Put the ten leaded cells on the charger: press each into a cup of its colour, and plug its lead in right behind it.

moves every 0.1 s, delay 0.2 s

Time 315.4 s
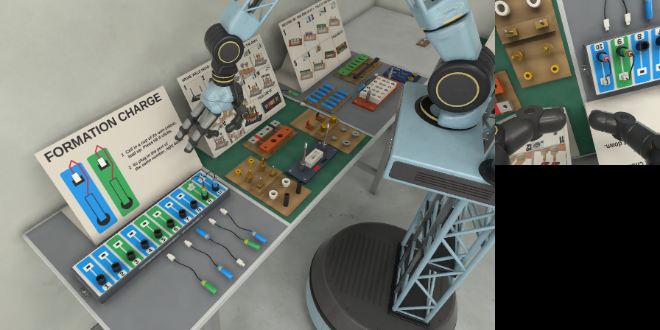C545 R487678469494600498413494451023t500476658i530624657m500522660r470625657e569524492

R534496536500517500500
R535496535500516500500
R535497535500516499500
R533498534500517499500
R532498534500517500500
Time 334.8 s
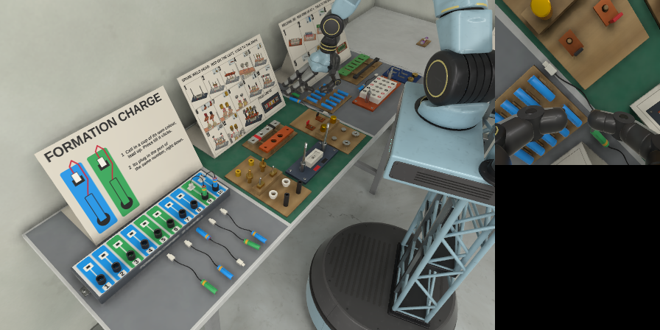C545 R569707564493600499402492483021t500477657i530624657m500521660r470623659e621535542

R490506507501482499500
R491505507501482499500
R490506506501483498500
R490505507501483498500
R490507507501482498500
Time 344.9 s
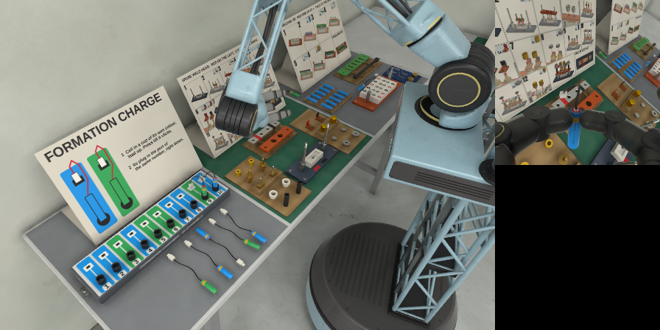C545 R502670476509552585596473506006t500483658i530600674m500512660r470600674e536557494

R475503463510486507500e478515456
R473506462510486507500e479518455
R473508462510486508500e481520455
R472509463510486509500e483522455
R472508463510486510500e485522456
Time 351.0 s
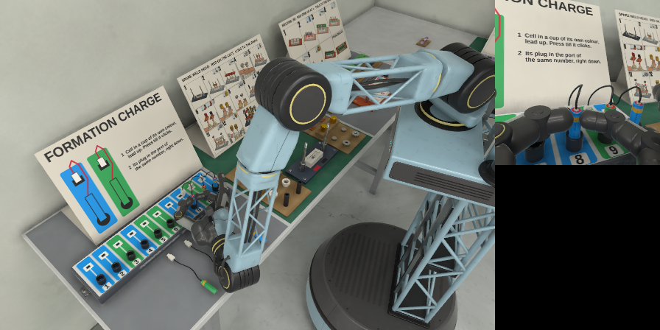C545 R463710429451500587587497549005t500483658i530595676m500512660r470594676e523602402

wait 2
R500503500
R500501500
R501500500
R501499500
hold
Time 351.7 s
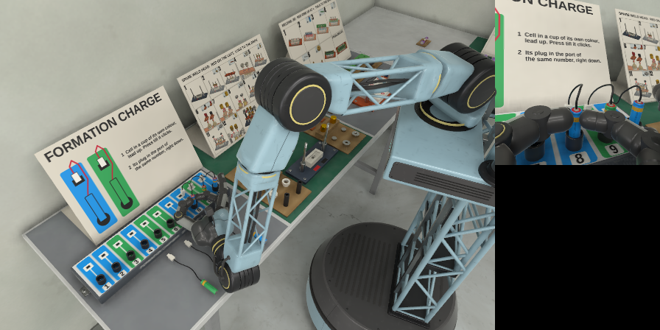C545 R463710429451500587587497549005t500483659i530595676m500512660r470594676e523602402

hold
Rt500507496m500489493
R500500500t500499500m500499500
Rm500501500
Rt500499500
Rt500499500m500501500
Rt500498500i500502499m500502500r500502499
Rt500494500i500504498m500506500r500504498
Rt500492500i500515492m500509500r500516491
Rt500495500i500517490r500520489
Ri500516490r500517490
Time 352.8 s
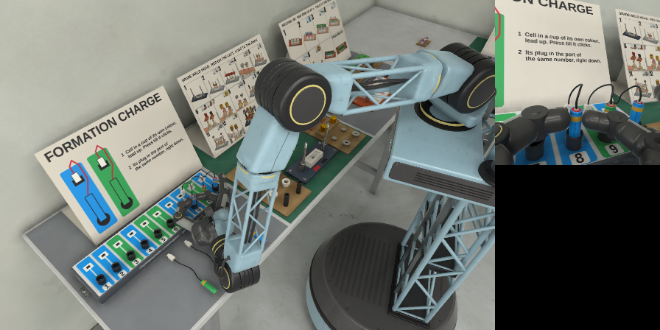C545 R463710429451500587587497549017t500478658i530601673m500518661r470599673e523602402

Ri500514490m500501499r500515490
Ri500511492r500510492
Ri500508493r500507494
Rt500501500
R501499499i500502498r500505496
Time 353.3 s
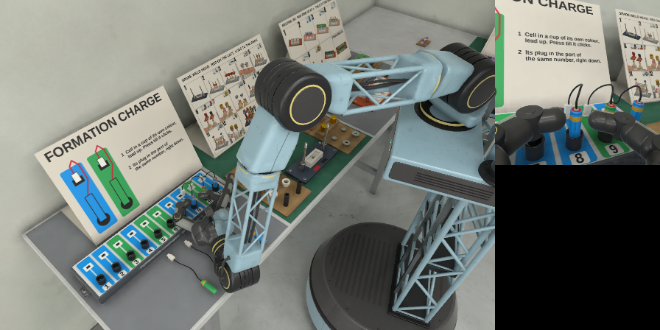C545 R462710429451500587587497549023t500475658i530622659m500522660r470621660e523602402

R504495495i500502499r500505496
R506490490499500500500e507490489
R506485487496503501500r500503497e511482485
R506482488492507503500e509477493
R504481492488509504500e503475506
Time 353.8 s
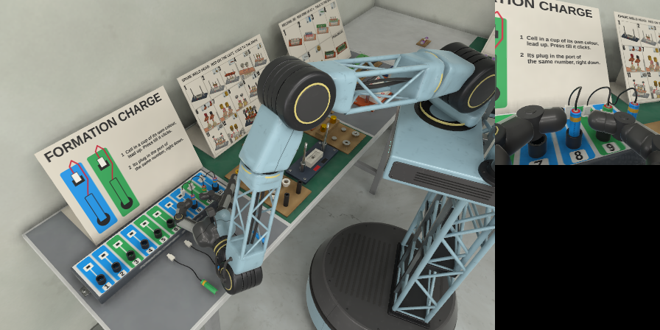C545 R464706425452502588588499548022t500476658i530625657m500522660r470624658e525598399

R501481497487511505500e500475515
R499481499486512505500e499476518
R498482499486512506500e499477519
R498481499487512506500
R500482499487512506500
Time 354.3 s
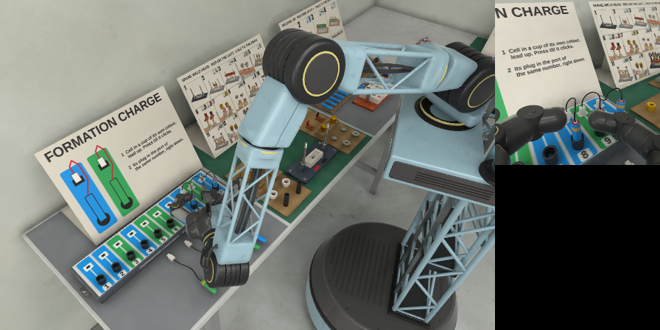C545 R465697423468519593594517529022t500476658i530625657m500522660r470625657e526585405

R499483500488512506500
R500485501488513507500
R499488501488513507500
R499491500488512507500
R499494502489513507500
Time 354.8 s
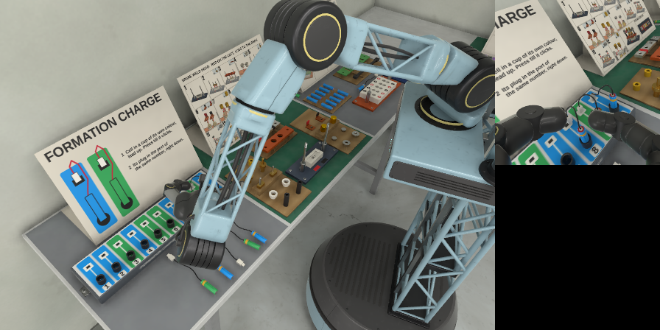C545 R466689422486537592595532501022t500476658i530625657m500522660r470625657e527575414

R498496502489513507500
R496496503489513507500
R496496504489513508500
R495497506489513508500
R495497506489513507500e498493523
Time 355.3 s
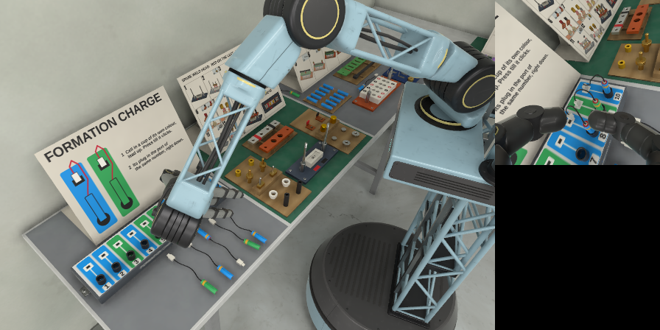C545 R465687423500554584586543472022t500476658i530625657m500522660r470625657e526570422

R494497507490514507500e497494523
R493498508490514508500
R493498507490514508500
R493498508490514508500
R492497509491514508500
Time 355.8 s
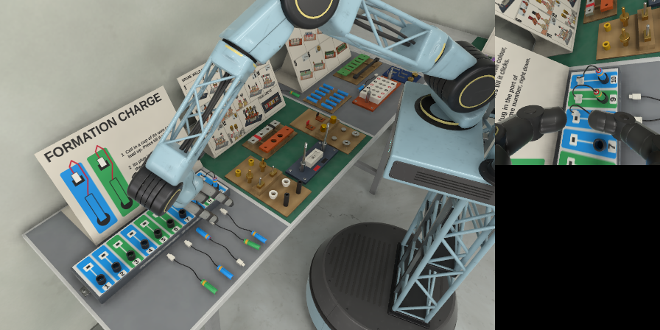C545 R462686426511570571569546444022t500476658i530625657m500522660r470625657e525566433

R493498508491514508500
R494499508491514508500
R495498508491514507500
R495498508491514507500
R494498506491514508500
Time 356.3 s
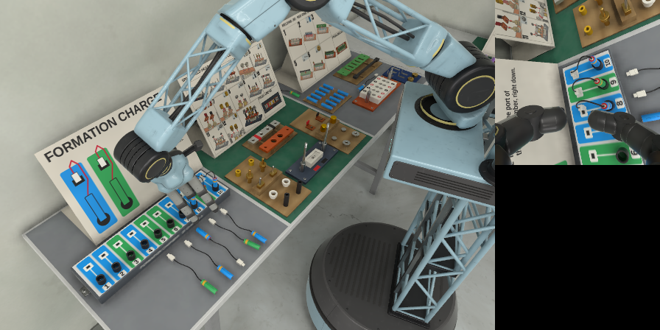C545 R458686430517582555544544422022t500476658i530625657m500522660r470625657e526562443

R495499507491515508500
R496500507491515507500
R497501507492515507500
R497502507492515507500
R497503507492515507500
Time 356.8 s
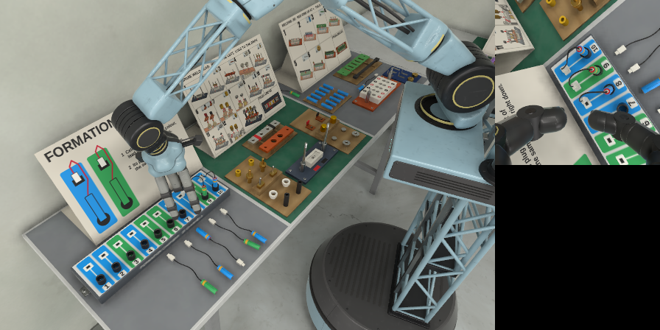C545 R456686433517591537514535407022t500476658i530625657m500522660r470625657e528557453

R497504507492515507500
R497505506492515507500
R497505506492515507500
R497506507492515507500e506494522
R498507507492515507500
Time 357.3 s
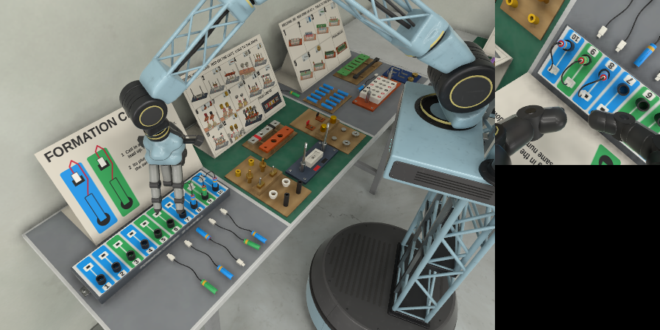C545 R454688436513597520483522404022t500476658i530625657m500522660r470625657e531554462

R498508506492515507500
R498507505492515507500
R498508506492516507500
R498508506492515506500
R498506505494511505500
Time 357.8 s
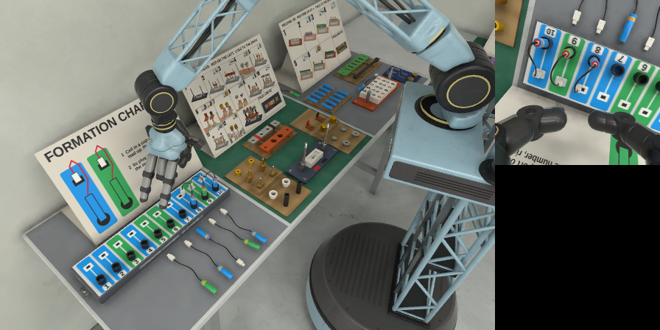C545 R452693439503600504454505411022t500476658i530625657m500522660r470625657e534551470

R499504503496507503500
R500502501497504502500
hold
R501500500500500500500
hold
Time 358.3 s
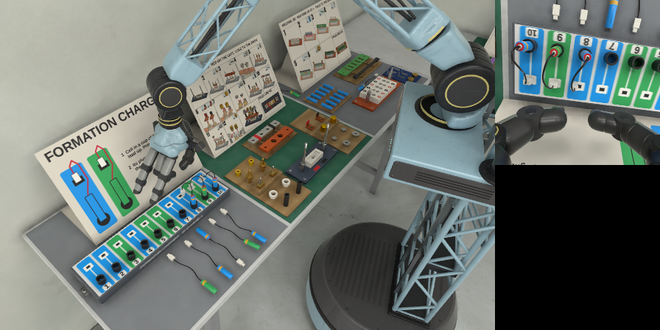C545 R452695440498600497443496418022t500476658i530625657m500522660r470625657e535550474

R500501500
R500505501500499500500
R500510501500497500500
R501518500500496500500
R501524500500496500500
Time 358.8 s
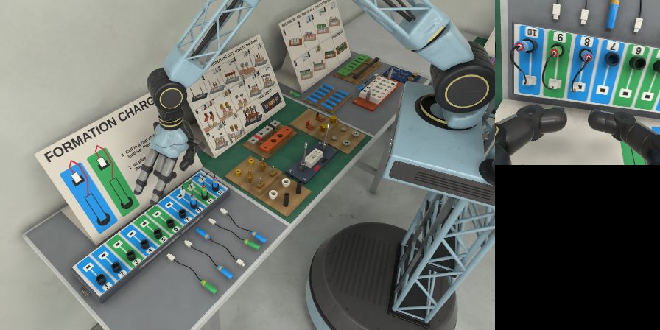C545 R452697440498600497445497417022t500476658i530625657m500522660r470625657e534551474

R501526500
R500524500500500500500
R500517500500502501500
R500511500
R501505500
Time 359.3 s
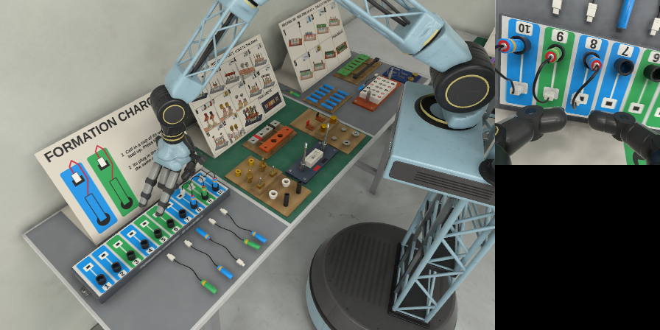C545 R452709440498600497447497415022t500476658i530625657m500522660r470625657e529558473

hold
hold
hold
R500502501500503500500t500504499m500497500
R499504501500506500500t500505499m500495500
R500505500500508500500t500505500
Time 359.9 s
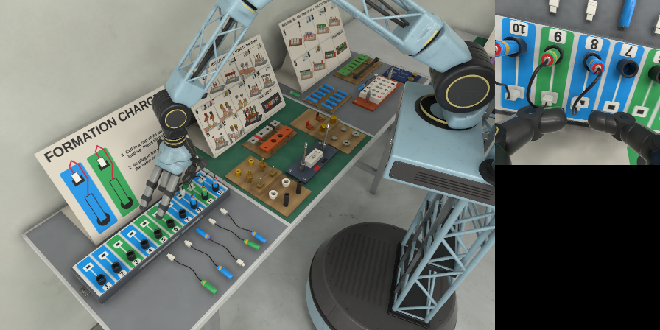C545 R452710440498600497446496416022t500476658i530625657m500522660r470625657e529559473

R501505500500508500500t500500499m500499500r500499501
R501505500500507500500t500502499i500497503m500497498r500494505
R500504500500506500500t500501500i500500499m500499500r500500501
R500503500t500499500i500500499m500498500
Rt500501499i500497502m500496499r500496503
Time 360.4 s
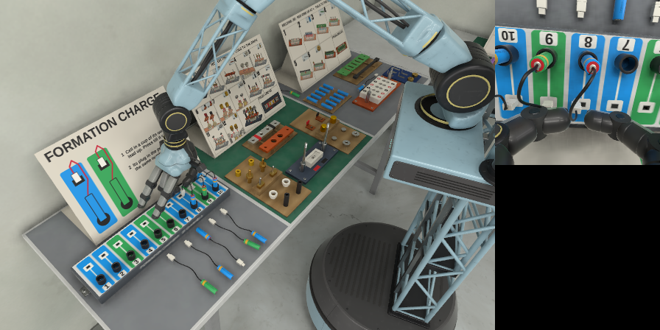C545 R452713440498600498435497424013t500481657i530623658m500517659r470622659e528560470

Rt500500501i500502499m500500501r500502499
Rt500502500i500499501m500498499r500499501
Rt500501501i500502498m500502501r500504497
R500502501
R500503501t500500501i500503497
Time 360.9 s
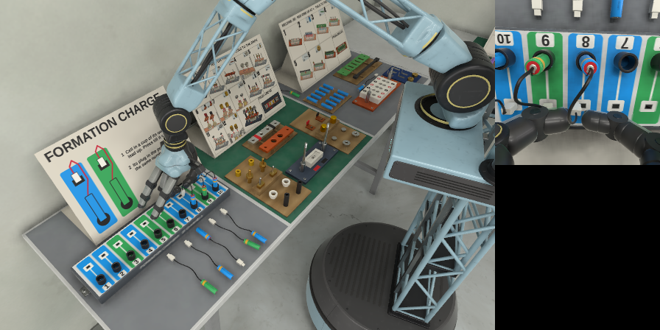C545 R452713440498600498434497425009t500482657i530623659m500514659r470623659e528560470

Ri500503497
Ri500503497
Ri500503497
Ri500506494
Rt500502500m500499500
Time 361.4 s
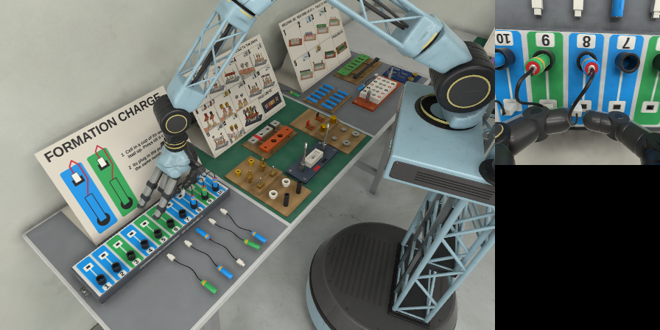C545 R452714440498600498434497425011t500482658i530618663m500516660r470625657e527560470

Rt500505500m500496500
hold
Rt500504500m500495500
Rt500499500m500499500
Rt500501499i500504496m500496498r500498502
Rt500503498i500500499m500494497r500494505
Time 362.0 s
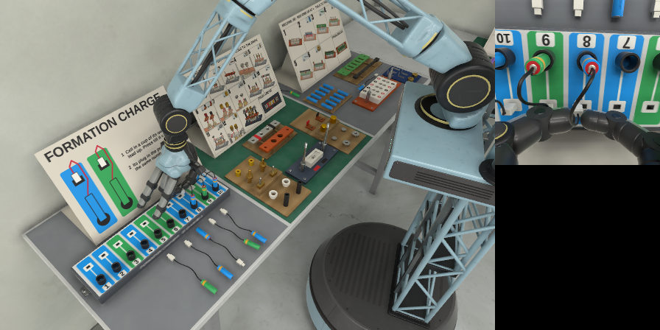C545 R452714440498600498434497425005t500485658i530619662m500513661r470625657e527560470

Ri500497502r500491508
Ri500496503r500492507
Ri500498501r500492506
Ri500500499
Ri500501499
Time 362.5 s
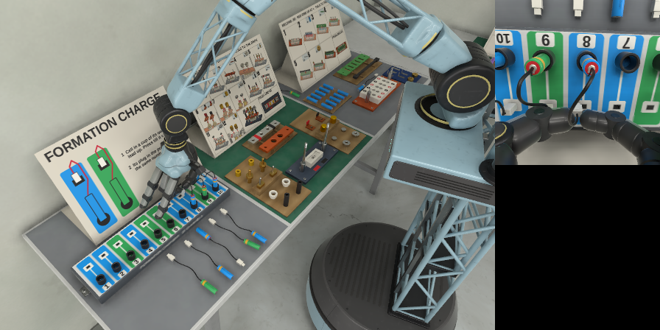C545 R452714440498600498434497425004t500485658i530610669m500513660r470615665e527560470

R499500500
R499499500
R498499499500498499500r500504497
R497499498499497499500
R496500498499496499500
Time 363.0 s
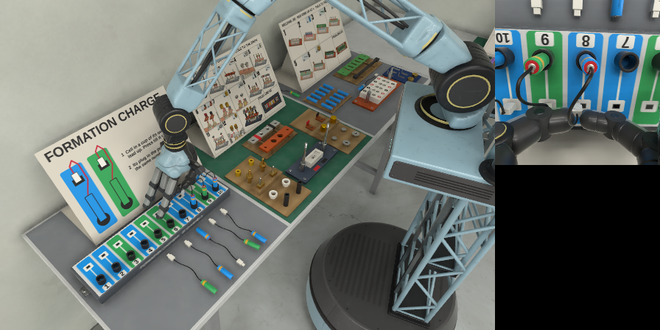C545 R452714440498600498435497424004t500485658i530606671m500513660r470607671e527561470

R496500499500496499500
hold
R500500499500499500500
hold
R500499500
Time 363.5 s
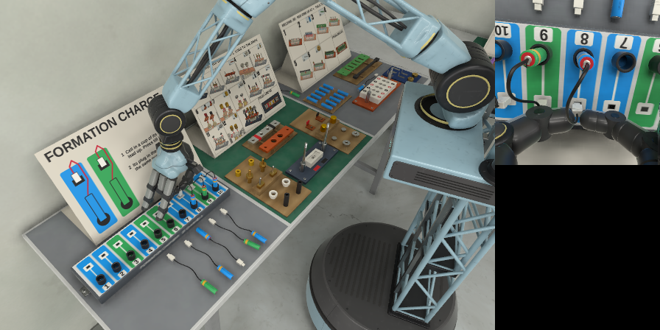C545 R450714439500600497439498421004t500485658i530606671m500513660r470607671e526562471

hold
hold
R500500499
hold
R500501499
R500502500
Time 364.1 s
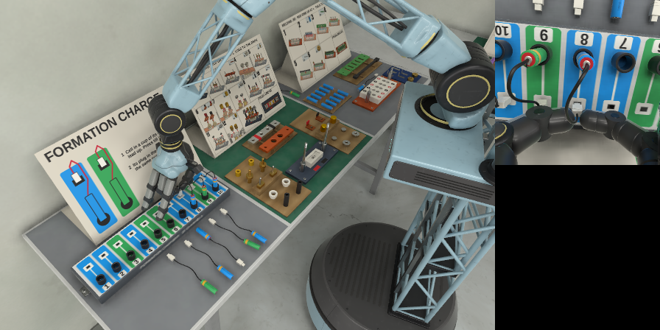C545 R450714439500600497439497421004t500485658i530606671m500513660r470607671e526562471

R500503500
R500503500
hold
hold
R500503500
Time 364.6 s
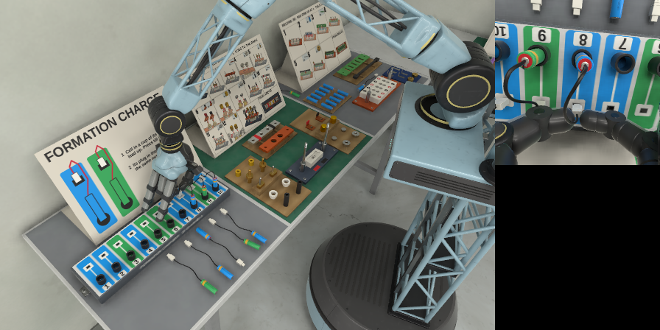C545 R450714439500600497439497421004t500485658i530606671m500513660r470607671e526563471

R500504500t500505497m500492496
R500505500499500501500t500508496i500504497m500489494r500504497
R500506500i500503498r500503498
R500506500m500488494r500502498
R500507500500500501500i500503498
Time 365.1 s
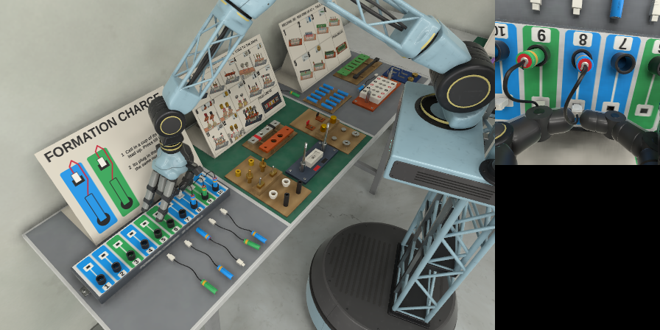C545 R450715439499600497439497421004t500485658i530606672m500513660r470606671e526563471

R500508500
R500507500
hold
hold
hold
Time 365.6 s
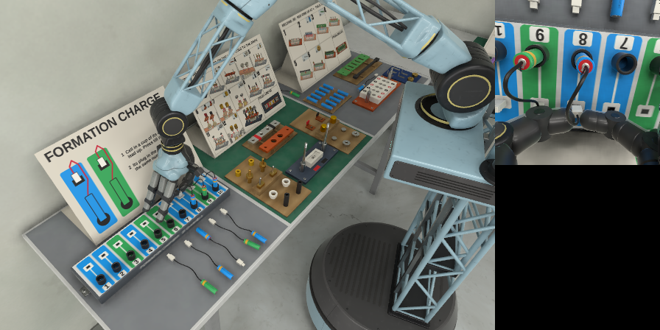C545 R450716439498600497438496421004t500485658i530606672m500513660r470603674e526563471

R501506500t500509496m500487493r500505497
R501506501t500509495m500486492
R501507501
Ri500502498
hold
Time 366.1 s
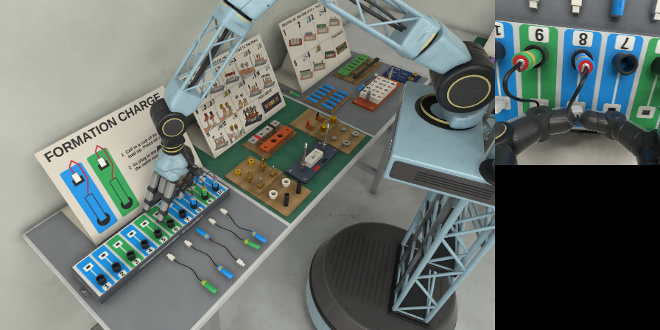C545 R450716439498600497438496421004t500485658i530606672m500513660r470606672e526564471

hold
R501505501
R501503501
R501502501
R501500501
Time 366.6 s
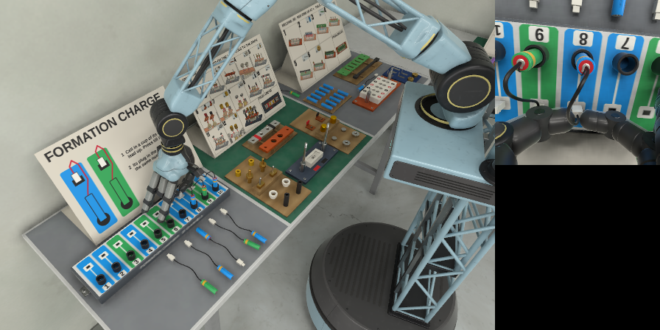C545 R450716439498600497438497421004t500485658i530602674m500513660r470607671e526563471

R501499501
R500498501
R500497501
hold
hold
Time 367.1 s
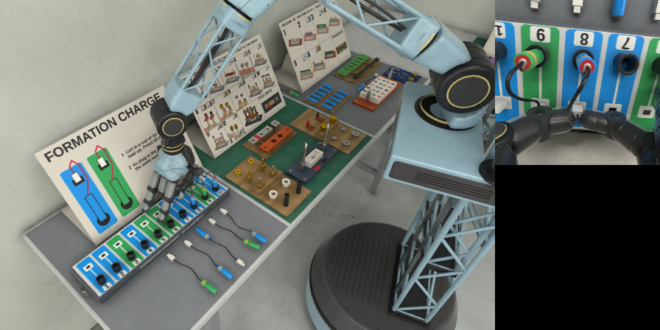C545 R450716439498600497438497421004t500485658i530602674m500513661r470607671e526563471

hold
Rt500508495i500508495m500487492r500502498
Rt500501498m500495496r500505496
Rt500493501i500515489m500505499r500513490
Rt500490502i500519485m500509500r500515489
Rt500489501i500517486m500510500
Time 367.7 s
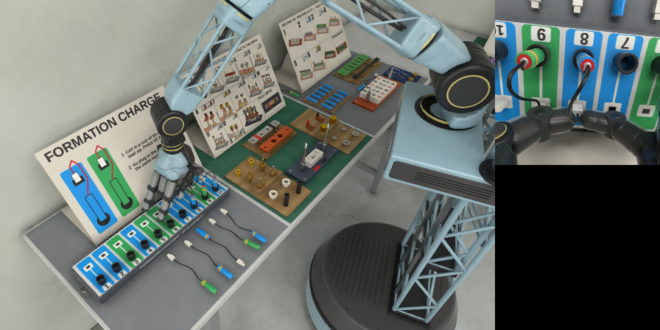C545 R450716439498600497439496421004t500485658i530606671m500513660r470606671e526563471

Rt500491500i500514488r500507494
Rt500493499i500509492m500502500r500505496
Ri500508493r500505495
Ri500505496
Ri500504496
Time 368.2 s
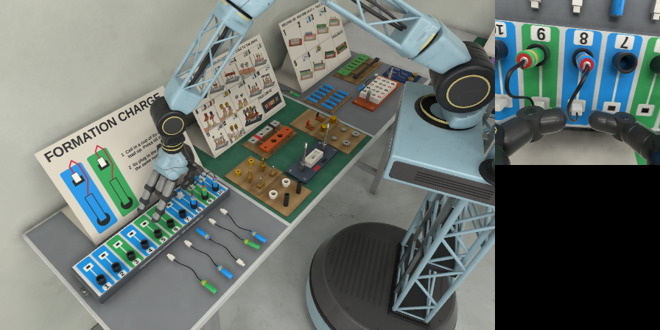C545 R450715439498600497439496421024t500475657i530621660m500522660r470621660e526563471

Ri500501499
Rt500498502
Rt500499502
hold
Rt500500502
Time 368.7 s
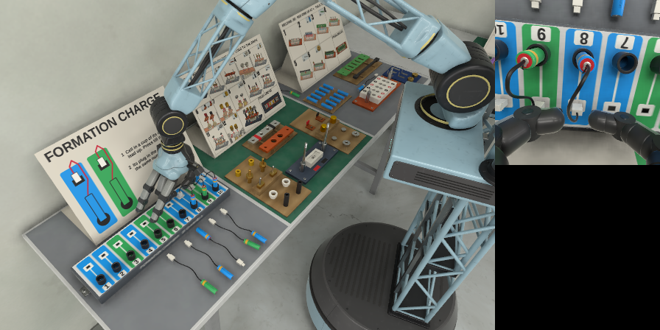C545 R450715439498600497439496421025t500474657i530625656m500522660r470624657e526563471

hold
Rt500500501
Rt500500501
hold
R500497500
R500489500t500501500
R499475500
R498459500t500501499
R503452501499503501500
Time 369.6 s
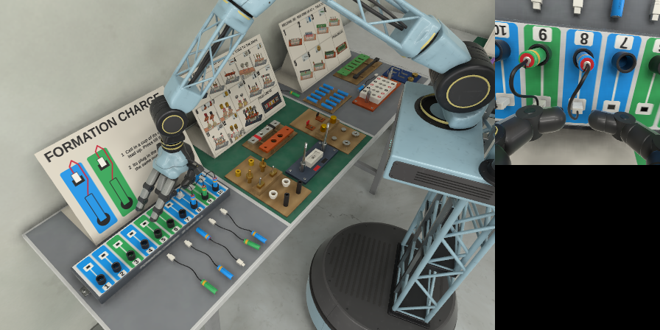C545 R450712439498600497439496421023t500475659i530625656m500522660r470624657e528559472

R512452504500506500500
R522457509500508500500
R529463514500511500500
R535469520499514500500
R538475524499515499500
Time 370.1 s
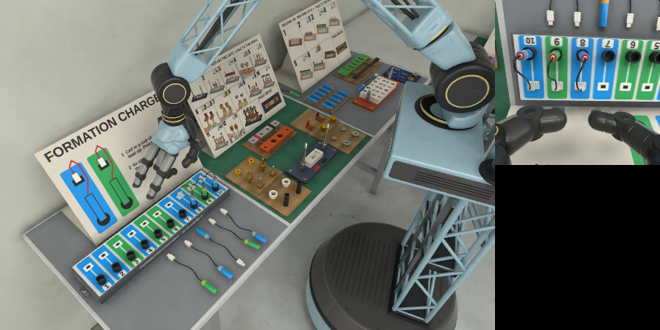C545 R456689442496600497432495427022t500476658i530625656m500522660r470625657e543540473

R539483529500517499500e533473509
R538489532500518499500e530477508
R538493535500518499500
R538493536500518499500
R538493536500518499500
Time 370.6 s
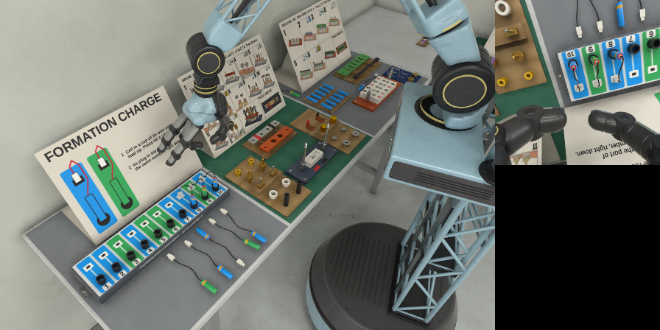C545 R476678456494600497413494451022t500476658i530625656m500522660r470625657e561525476

R538493537500518499500
R538494536500518499500
R538495536500518499500
R537496536500518499500
R536497536500518499500
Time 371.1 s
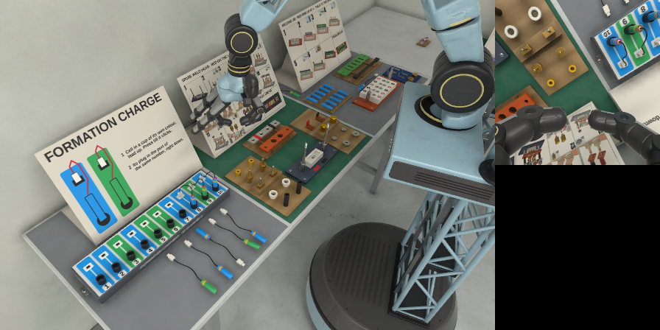C545 R497675476494600499402494483022t500476658i530625656m500522660r470625657e576516478

R535496535500518499500
R534496536501518499500
R535496536501518499500
R534497537500518500500
R534498537500518500500
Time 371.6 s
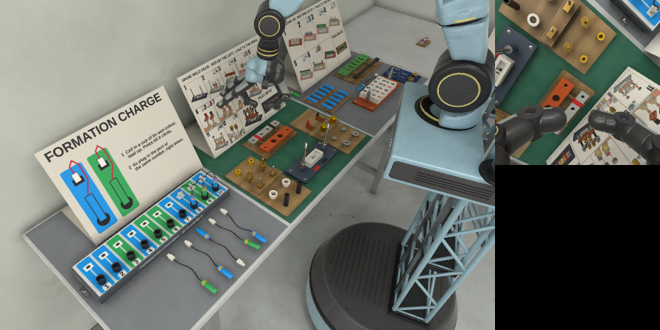C545 R516673495495600501402495517022t500476658i530625656m500522660r470625657e588510479

R535499537500518499500
R536500537500518499500
R536498537501517499500
R537498537501517499500
R536499536501518500500
